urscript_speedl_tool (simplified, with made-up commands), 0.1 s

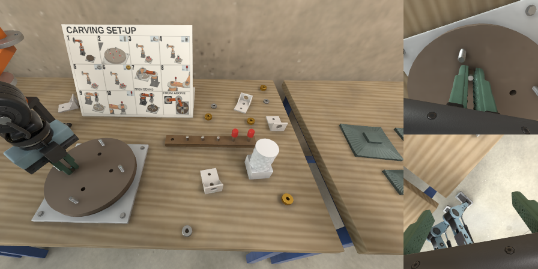R 482 268 44, 0 100 -1, 82 -1 -58, 110. L -347 410 232, 0 100 0, 52 0 86, 9. Base. Head 0 50. Camera 472, 0 77 64, 100 0 0

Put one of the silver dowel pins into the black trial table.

right: speedl(in_tool([0.000, 0.000, 0.000, 0.00, 0.00, 0.00]), a=5)
right: rq_move(0)
left: speedl(in_tool([0.000, 0.000, 0.000, 0.00, 0.00, 0.00]), a=5)
left: rq_move(195)
set_base([0.000, 0.000, 0.00])
set_head([0.00, 0.00])
